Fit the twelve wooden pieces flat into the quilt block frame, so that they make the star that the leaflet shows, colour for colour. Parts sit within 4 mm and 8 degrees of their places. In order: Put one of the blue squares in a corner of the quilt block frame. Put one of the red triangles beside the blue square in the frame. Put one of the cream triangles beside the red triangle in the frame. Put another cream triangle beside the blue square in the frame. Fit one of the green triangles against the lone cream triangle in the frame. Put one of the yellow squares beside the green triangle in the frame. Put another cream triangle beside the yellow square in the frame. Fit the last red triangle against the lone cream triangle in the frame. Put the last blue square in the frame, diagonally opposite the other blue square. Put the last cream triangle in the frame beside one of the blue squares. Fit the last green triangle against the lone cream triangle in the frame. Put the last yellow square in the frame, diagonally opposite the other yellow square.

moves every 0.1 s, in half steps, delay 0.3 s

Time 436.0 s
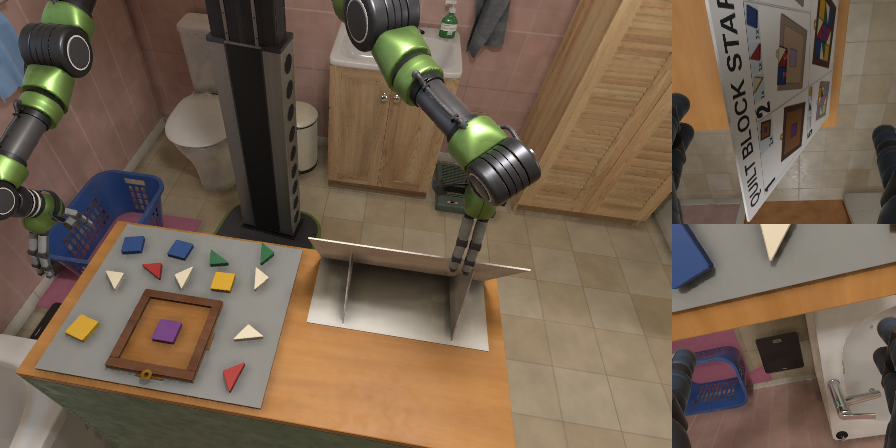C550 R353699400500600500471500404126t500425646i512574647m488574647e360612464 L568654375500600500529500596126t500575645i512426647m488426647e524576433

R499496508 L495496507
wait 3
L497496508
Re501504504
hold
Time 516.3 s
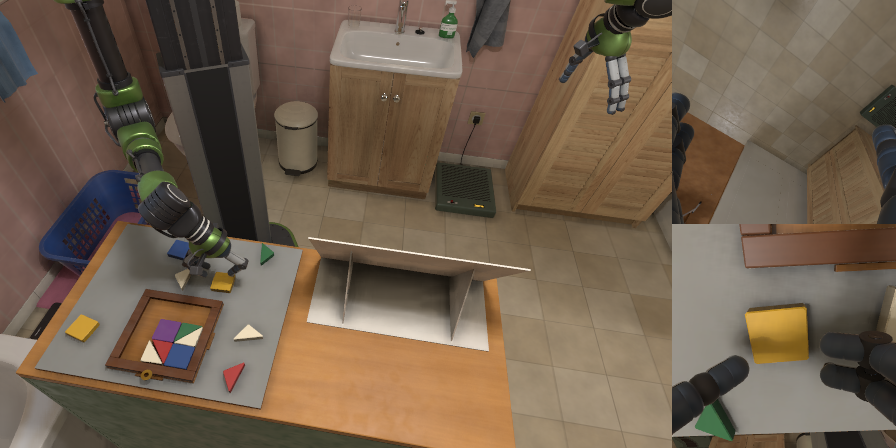C550 R439712392500600500401500512045t500469629i512531631m488531631e380658470 L645622452513599494466510593126t500575645i512426647m488426647e565555476

R502524497500498500500
R502534497
R501534498
R499530502
R497524501
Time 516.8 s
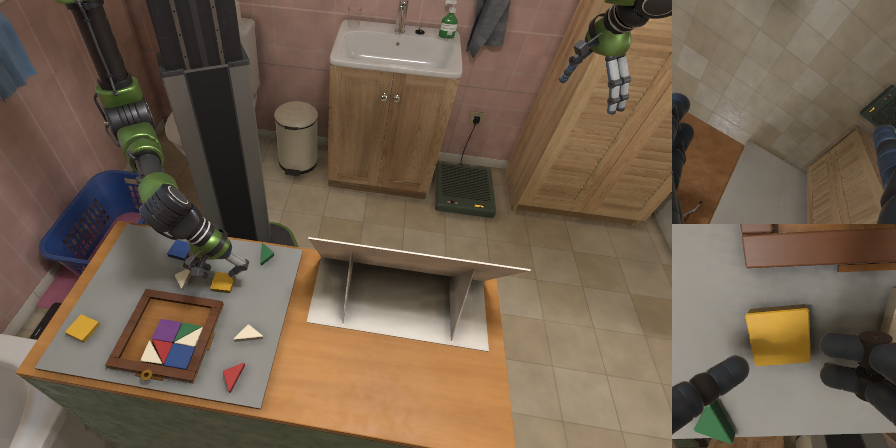C550 R439713392500600500401500512045t500469629i512531631m488531631e380658470 L645622452513599494466510593126t500575645i512426647m488426647e565555476

R496516502
hold
R497504501
hold
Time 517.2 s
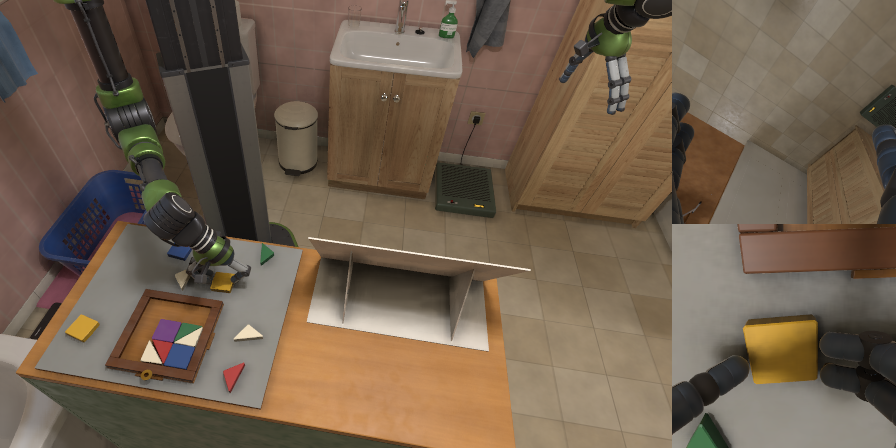C550 R440719391500600500401500511045t500469629i512531631m488531631e381658469 L645622452513599494466510593126t500575645i512426647m488426647e565555476

hold
hold
Rt500504500i500496500m500496500
Rt500505500i500495500m500495500
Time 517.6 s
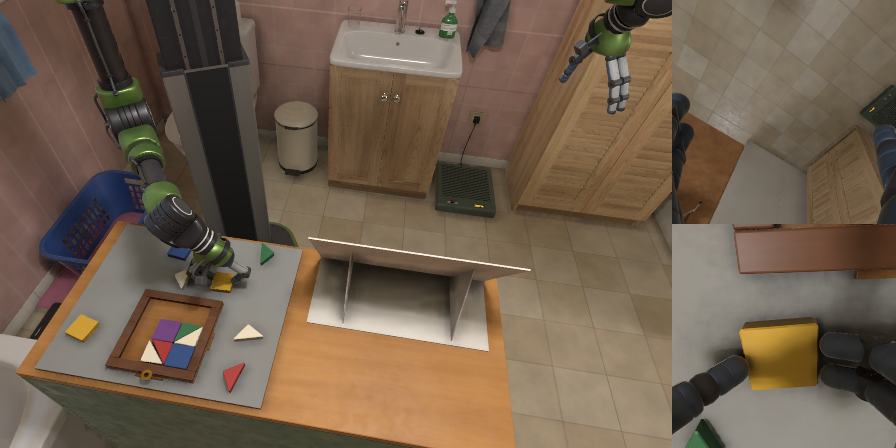C550 R440721391500600500401500511045t500469629i512531631m488531631e381658469 L645622452513599494466510593126t500575645i512426647m488426647e565555476

Ri500495500m500495500
Rt500500501i500499500m500499500
Rt500502499i500498499m500498499
hold
Rt500504499i500497499m500497499
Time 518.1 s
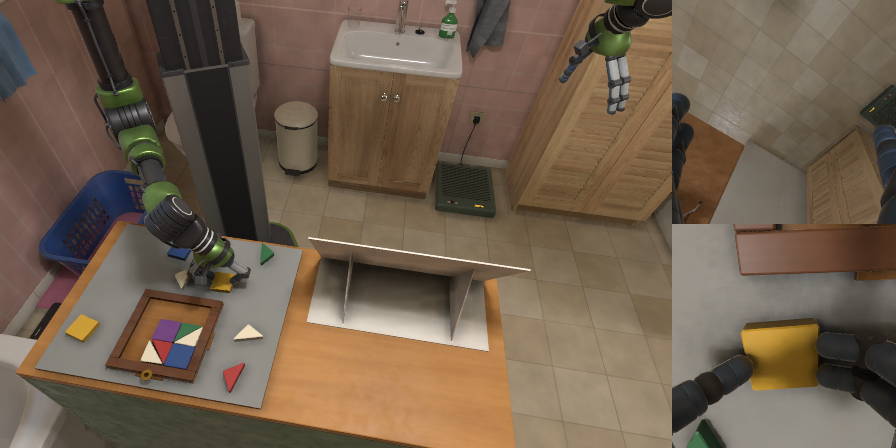C550 R440720391500600500401500511039t500472629i512528631m488528631e381658469 L645622452513599494466510593126t500575645i512426647m488426647e565555476

R496500502t500504499i500496499m500496499
Rt500504499
R496498502t500505499i500495499
Rt500506498m500495498
R499498502i500495498
Rt500507497i500494498m500494498
hold
R498496499t500509497i500493498m500493498
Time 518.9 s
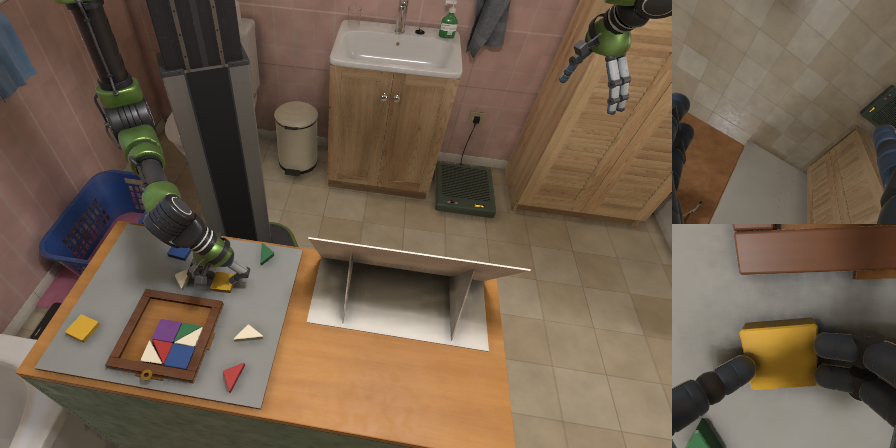C550 R440720391500600500401500511037t500473629i512527631m488527631e381658469 L645622452513599494466510593126t500575645i512426647m488426647e565555476

R497492501
R497486501t500510496i500492497m500492497
R496478502
R496472502t500511495i500491497m500491497
R497466501
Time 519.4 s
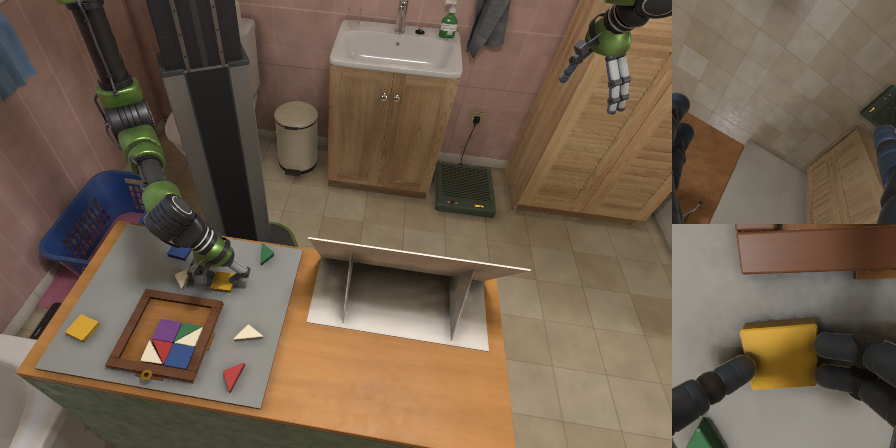C550 R440720391500600500401500511037t500473629i512527631m488527631e381658469 L645622452513599494466510593126t500575645i512426647m488426647e565555476

R497468501t500512494i500490496m500490496
R498474499
Rt500513493i500489496m500489496
hold
